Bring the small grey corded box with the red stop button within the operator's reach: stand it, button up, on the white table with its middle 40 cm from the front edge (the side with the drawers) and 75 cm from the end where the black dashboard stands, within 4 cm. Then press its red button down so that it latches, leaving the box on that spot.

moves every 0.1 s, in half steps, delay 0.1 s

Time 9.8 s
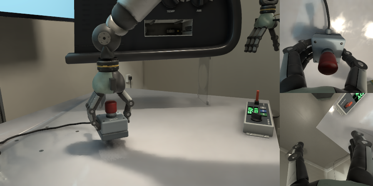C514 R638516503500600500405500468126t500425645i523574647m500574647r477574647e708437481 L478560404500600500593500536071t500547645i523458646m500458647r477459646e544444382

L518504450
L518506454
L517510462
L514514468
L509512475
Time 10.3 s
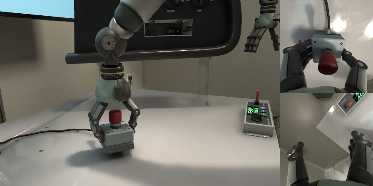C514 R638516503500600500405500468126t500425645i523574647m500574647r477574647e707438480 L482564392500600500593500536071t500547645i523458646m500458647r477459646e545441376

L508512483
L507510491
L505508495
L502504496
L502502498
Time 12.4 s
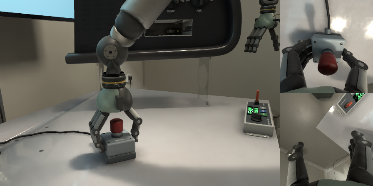C514 R638516504500600500405500468126t500425645i523574647m500574647r477574647e707438481 L483568389500600500593500536077t500550645i523456647m500456647r477456647e543443375

Lt500510500i500489500m500489500r500489500
Lt500510500i500488500m500488500r500488500
Li500492500m500491500r500491500
Li500495500m500495500
Lt500501500
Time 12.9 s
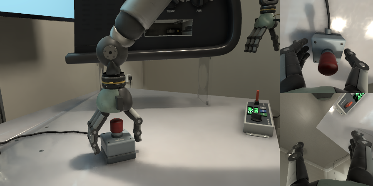C514 R638516503500600500405500468126t500425645i523574647m500574647r477574647e707438480 L483568388500600500593500536102t500561645i523442647m500441647r477441647e543444375

hold
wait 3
L502488498
L502476498
L504460500
L504450499
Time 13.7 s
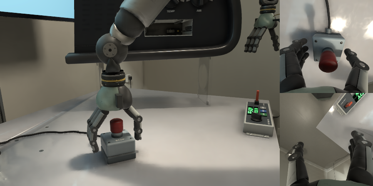C514 R638516503500600500405500468126t500425645i523574647m500574647r477574647e707438480 L482566388500600500593500536102t500561645i523441647m500441647r477441647e544442375

L504440500
L506434503
L507434505
L507438505
L509450505
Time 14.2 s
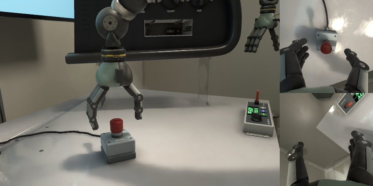C514 R638516503500600500405500468126t500425645i523574647m500574647r477574647e707438480 L483550389499600500593500536102t500561645i523441647m500441647r477441647e549431374

L507464505
L506480501
L504492499
hold
hold
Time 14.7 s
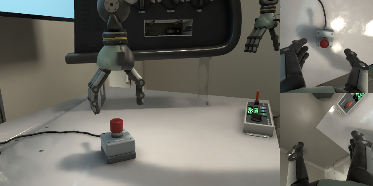C514 R638516503500600500405500468126t500425645i523574647m500574647r477574647e707438480 L484543390500600500593500536102t500561645i523441647m500441647r477441647e553426375

L502498498t500499500
Lt500485505i500506503m500506503r500506503
Lt500458508i500523508m500522508r500522508
Lt500434502i500536509m500536509r500539509
Lt500419486i500541506m500541506r500545505
Lt500432478i500529502m500534500r500528502
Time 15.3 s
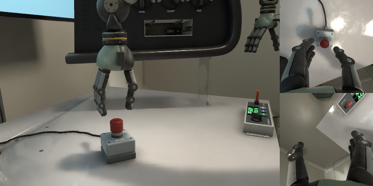C514 R638516503500600500405500468126t500425645i523574647m500574647r477574647e707438480 L484543390500600500593500536018t500506652i523470657m500470657r477472657e553426375

Li500514500m500516499r500512500
Lt500477485i500508499m500509499r500505499
Lt500489493i500507496m500517496r500506497
Lt500498497i500510485m500531482r500509485
Lt500511501i500506467m500527464r500505467
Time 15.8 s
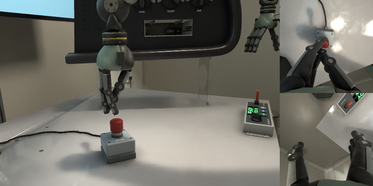C514 R638516503500600500405500468126t500425645i523574647m500574647r477574647e707438480 L484543390500600500593500536000t500481644i523491654m500472657r477490654e553426375

Lt500515501i500496459m500517455r500500459
Lt500516502i500491469m500516462r500492469
Lt500513503m500517471
Lt500507500m500501491
Lt500505500i500498498m500499496r500497498
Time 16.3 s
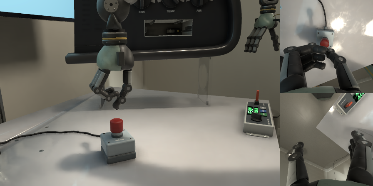C514 R638516503500600500405500468126t500425645i523574647m500574647r477574647e707438480 L484543390500600500593500536000t500497646i523490609m500489612r477490610e553426375

L502498498t500503500m500499496
L500504498t500503501m500500497
L496510498t500501500
L495514495
L495518495
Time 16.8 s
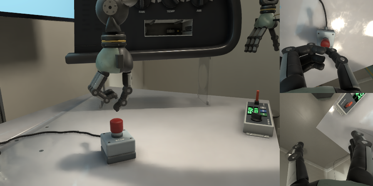C514 R638516504500600500405500468126t500425645i523574647m500574647r477574647e707438480 L483544390500600500593500536000t500500645i523489608m500489608r477489608e552427375

L498520498
L500518498
L502514500
L502510500
L502510498
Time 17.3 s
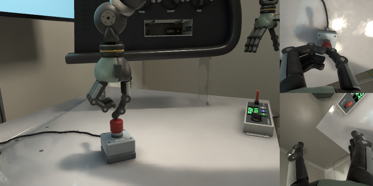C514 R638516503500600500405500468126t500425645i523574647m500574647r477574647e707438480 L482550390500600500593500536000t500499644i523489608m500489608r477489608e549431375

L502512496
L502516496
L502514498t500501501
L502512498t500502502
L500516498
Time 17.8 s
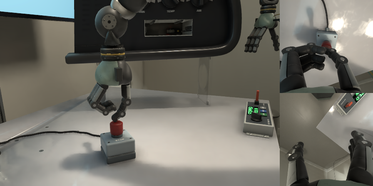C514 R638516503500600500405500468126t500425645i523574647m500574647r477574647e707438480 L483552390499600500593500536000t500498643i523489608m500489608r477489608e549433375

L500516498t500504503
hold
Lt500506504
hold
L500512496t500507505
L502500496t500508505
L502484498t500508505
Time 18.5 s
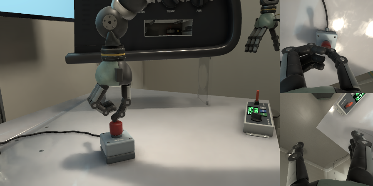C514 R638516503500600500405500468126t500425645i523574647m500574647r477574647e707438480 L483552390499600500593501536000t500497643i523489608m500489608r477489608e549433375

L506466501t500508505
L510448501t500504502
L512438501t500498499
L513440506t500496498
L513440508t500496498
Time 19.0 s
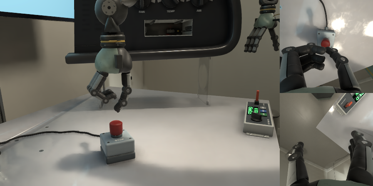C514 R638516504500600500405500469126t500425645i523574647m500574647r477574647e707438481 L483542390500600500593500536000t500504647i523489608m500489608r477489608e552426375

L517444510
L518448514
L522452517
L526456517
L528460520
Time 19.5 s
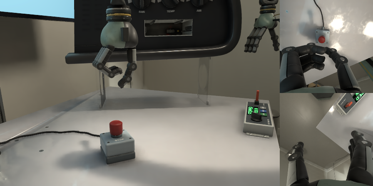C514 R638516503500600500405500468126t500425645i523574647m500574647r477574647e707438480 L488527395499600500593500536000t500500646i523489608m500489608r477489608e561415376

L526466519
L524472519
L520480517
L517486512
L511492505
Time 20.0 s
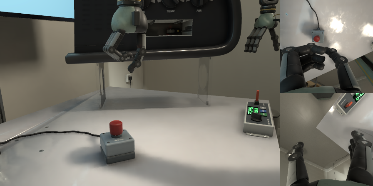C514 R638516503500600500405500468126t500425645i523574647m500574647r477574647e707438480 L494520400499600500593500536000t500500646i523489608m500489608r477489608e566411376

hold
hold
Li500500501
Lt500511503i500496511m500497511r500497511
Lt500535508i500480531m500480531r500480531
Lt500553506i500454537m500454537r500454537
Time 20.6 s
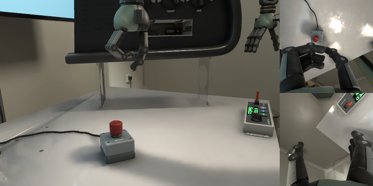C514 R638516503500600500405500468126t500425645i523574647m500574647r477574647e707438480 L495519400500600500593500536000t500505647i523487616m500487615r477487615e567410377

Lt500562498i500445525m500445525r500445525
Lt500548492i500461508m500461508r500461508
Lt500530492r500482500
Lt500515494i500491498m500491498r500491498
Lm500494499
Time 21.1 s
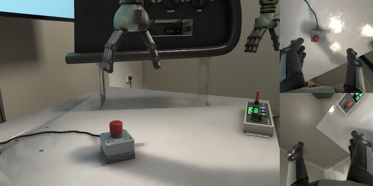C514 R638516503500600500405500468126t500425645i523574647m500574647r477574647e707438480 L495519400500600500593500536123t500572647i523431647m500431647r477430647e567410377

hold
hold
hold
hold
hold
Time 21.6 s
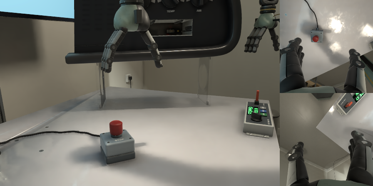C514 R638516503500600500405500468126t500425645i523574647m500574647r477574647e707438480 L495519400500600500593500536126t500576645i523426646m500426646r477426646e567410377

hold
hold
hold
hold
hold
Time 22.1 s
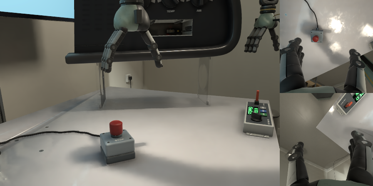C514 R638516503500600500405500468126t500425645i523574647m500574647r477574647e707438480 L495519400500600500593500536126t500576645i523426646m500426646r477426646e567410377

done
